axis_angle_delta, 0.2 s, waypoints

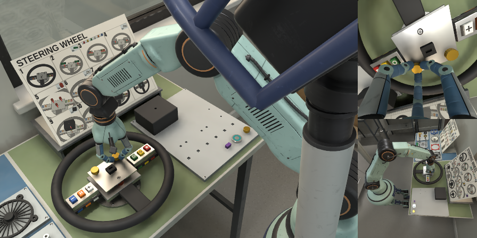R 517 155 85, 0 0 -100, 87 49 0, 17, tips 0 -17 146, 13 7 146, -14 10 146. Base. Camera -84 494 823, 51 -53 -68, -75 -66 -5

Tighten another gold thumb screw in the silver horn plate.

position: 0.0 0.0 0.2; rotation: 0.00 0.00 -1.00 7.8; gripper: 1.4; thumb: 0.0 2.4 -1.4; index: -3.0 -1.6 -2.3; middle: 3.0 -2.0 -2.4
base: 0.0 0.0 0.0
